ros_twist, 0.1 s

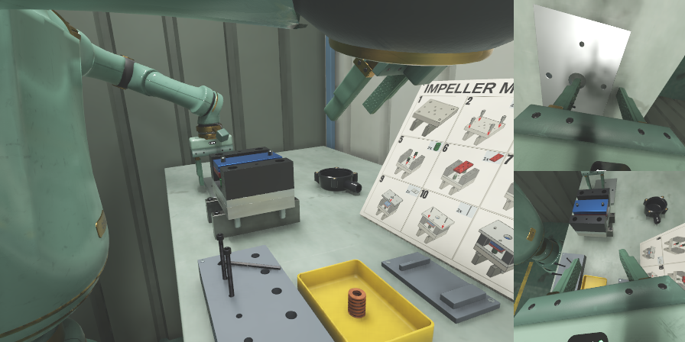R 510 -117 248, -23 67 -71, 95 32 0, 70. L 380 358 35, 0 0 -100, -100 -1 0, 66. Base. Camera 265 -479 287, 26 92 -27, 95 -29 -7

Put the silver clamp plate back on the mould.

right_twist: {linear: {x: 0.000, y: 0.000, z: 0.000}, angular: {x: 0.00, y: 0.00, z: 0.00}}
right_gripper: {position: 0.070}
left_twist: {linear: {x: 0.002, y: 0.000, z: -0.048}, angular: {x: 0.00, y: 0.00, z: 0.00}}
left_gripper: {position: 0.066}
cmd_vel: {linear: {x: 0.000, y: 0.000}, angular: {z: 0.00}}
